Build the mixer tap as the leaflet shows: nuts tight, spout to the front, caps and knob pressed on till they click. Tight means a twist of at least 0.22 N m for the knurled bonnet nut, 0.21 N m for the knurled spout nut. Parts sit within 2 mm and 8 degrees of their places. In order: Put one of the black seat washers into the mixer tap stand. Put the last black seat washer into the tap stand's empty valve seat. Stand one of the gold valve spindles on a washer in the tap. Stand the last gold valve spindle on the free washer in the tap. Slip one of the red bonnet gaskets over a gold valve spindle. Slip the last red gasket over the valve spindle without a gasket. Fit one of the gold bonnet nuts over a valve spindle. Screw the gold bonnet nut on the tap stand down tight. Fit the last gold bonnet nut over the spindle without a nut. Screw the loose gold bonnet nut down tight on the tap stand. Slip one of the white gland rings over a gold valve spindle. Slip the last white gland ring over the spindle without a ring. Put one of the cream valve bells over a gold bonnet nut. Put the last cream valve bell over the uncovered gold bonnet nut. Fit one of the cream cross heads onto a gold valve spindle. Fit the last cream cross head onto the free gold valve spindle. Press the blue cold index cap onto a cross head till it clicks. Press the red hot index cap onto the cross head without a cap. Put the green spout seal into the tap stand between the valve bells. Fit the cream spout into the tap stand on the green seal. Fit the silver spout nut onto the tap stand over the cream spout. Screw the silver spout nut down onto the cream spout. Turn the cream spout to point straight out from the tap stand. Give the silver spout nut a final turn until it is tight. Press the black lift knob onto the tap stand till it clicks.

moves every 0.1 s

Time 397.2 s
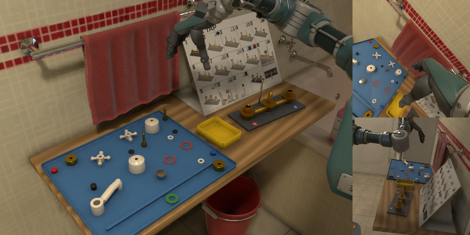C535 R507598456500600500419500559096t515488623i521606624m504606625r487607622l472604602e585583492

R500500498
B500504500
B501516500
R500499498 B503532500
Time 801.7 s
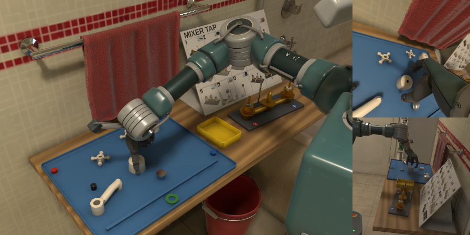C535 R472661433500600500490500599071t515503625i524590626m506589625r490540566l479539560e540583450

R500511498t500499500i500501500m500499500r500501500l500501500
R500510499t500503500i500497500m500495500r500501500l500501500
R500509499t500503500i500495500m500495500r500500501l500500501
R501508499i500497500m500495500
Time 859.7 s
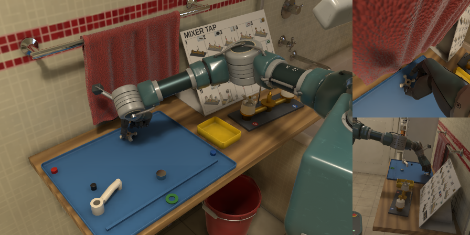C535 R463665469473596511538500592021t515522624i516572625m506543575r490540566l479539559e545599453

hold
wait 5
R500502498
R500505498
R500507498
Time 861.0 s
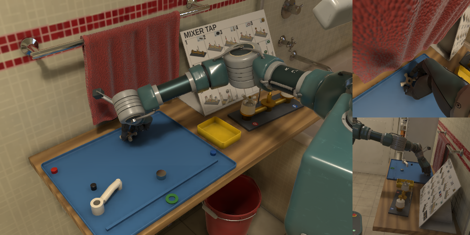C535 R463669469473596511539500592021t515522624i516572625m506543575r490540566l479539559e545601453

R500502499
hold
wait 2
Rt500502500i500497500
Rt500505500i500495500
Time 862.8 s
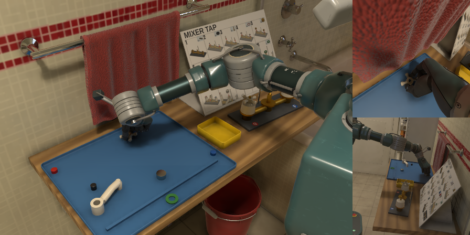C535 R463670469473596511539500592008t515530624i515562625m506543571r490540562l479539556e545601452

Rm500500497r500500497l500500498
hold
Rt501509498m500500497r500500497l500500498
hold
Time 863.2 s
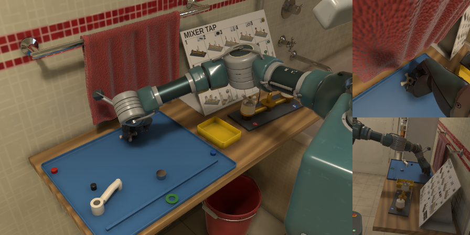C535 R463670469473596511539500592008t515530624i516562625m506543568r491540559l479539554e545601452

Rm500500497r499501498l500501498
hold
Rm500501497l500501498
Rr500501499
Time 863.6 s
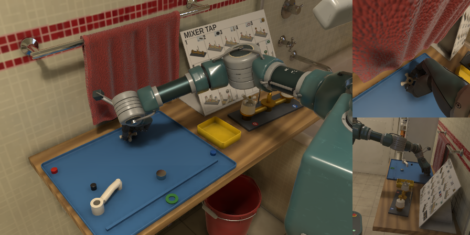C535 R463670469473596511538500592008t515530624i516562625m506544564r490541557l479541552e545601452

hold
hold
R501495498r500501499l500501500
R502491498
R504484497
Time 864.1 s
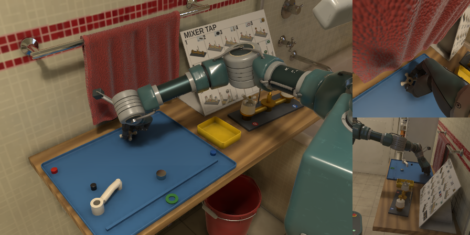C535 R463668469473596512539500592008t515530624i516562625m506544563r490542556l478542551e545600453

R508481497
R519478498
R531479500500499500500
R539479501
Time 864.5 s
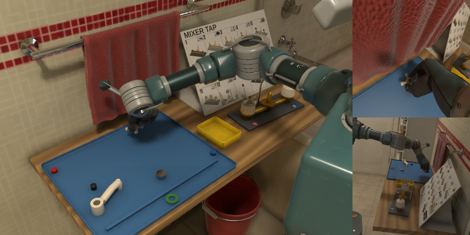C535 R470660468473595512538500592008t515530624i516562625m506544563r490542556l478542551e552596457

R541479502500498500500
R542479501
R542479501500498499500
R542480501
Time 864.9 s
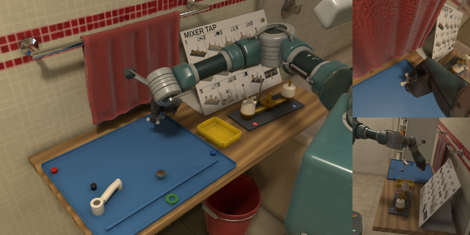C535 R487652469472595511536500593008t515530624i516562625m506544563r490542556l478542551e568591464

R542482503500498499500
R542485506500498500500
R542487510500498500500
R543489512499498500500
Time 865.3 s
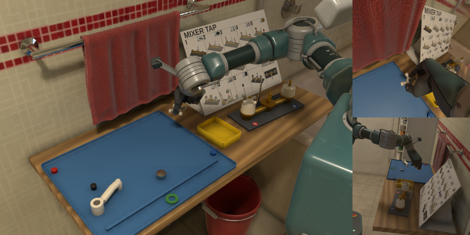C535 R504645472472595510533500594008t515530624i516562625m506544563r490542556l478542551e587588467

R543491513500498499500
R542493513500498499500
R541493513500498500500t501510497i500492498m500501500r500501499
R542492514500498500500
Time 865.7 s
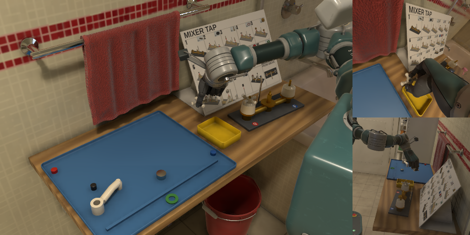C535 R521642478472596509530500595008t515530624i516562625m506545563r490542556l478542551e607587466

R543492514500498500500
R543492514500498500500t501507498i501492498
R542492514500498500500t501504500i501495499m500500501r500500501
R542493515500498500500t500502500m500499502r500499502l501499501
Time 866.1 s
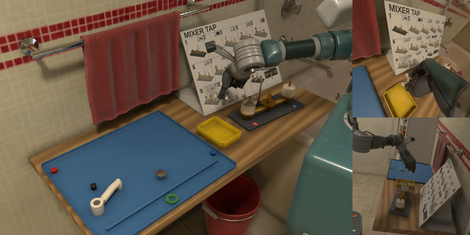C535 R539639484472596508528500596008t516531624i515562625m506545563r490543556l478542551e628589459

R543494515500498500500i500496499m500499503r500499503l501499502
R544494516500498500500t500504499i500496499m500499503l501499502
R543494516501497500500m500500503r500500502l500500502e541510468
R542494515e537511468
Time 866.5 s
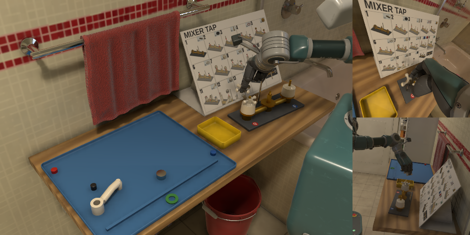C535 R556637491471596507524500597008t515530624i515562625m507544566r490542559l479541553e646591448

R542494514500498500500e533511468
R542494516500498500500e529508469
R541496518e525508471
R539498521500498499500e519507476
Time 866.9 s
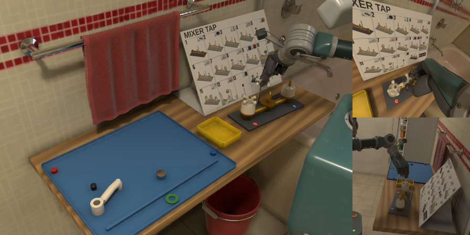C535 R573635498471596506521500598008t515530624i515562625m507544567r490542559l478541554e658595436

R537499524e515505480
R537502527501499500500e511504484
R536501529501499500500e508503488
R535501529e505502492
